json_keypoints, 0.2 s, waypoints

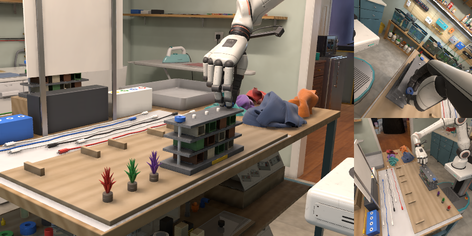R 524 -68 1013, 1 0 -100, -4 100 0, 19, tips 22 44 177, 34 87 178, 9 83 178, -14 57 93, -30 55 84. Base. Camera -74 975 1233, 59 -78 -23, -79 -61 3
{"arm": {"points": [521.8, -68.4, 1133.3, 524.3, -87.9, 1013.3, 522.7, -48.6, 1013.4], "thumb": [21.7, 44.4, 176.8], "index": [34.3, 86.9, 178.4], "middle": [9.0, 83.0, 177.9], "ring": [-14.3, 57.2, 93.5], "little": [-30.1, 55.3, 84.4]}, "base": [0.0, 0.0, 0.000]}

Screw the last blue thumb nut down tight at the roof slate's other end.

{"arm": {"points": [522.2, -68.5, 1131.9, 523.3, -79.7, 1011.9, 522.5, -57.4, 1011.9], "thumb": [22.7, 60.4, 171.8], "index": [32.3, 75.9, 175.4], "middle": [9.0, 78.1, 174.9], "ring": [-14.3, 57.2, 89.5], "little": [-29.1, 55.3, 80.4]}}
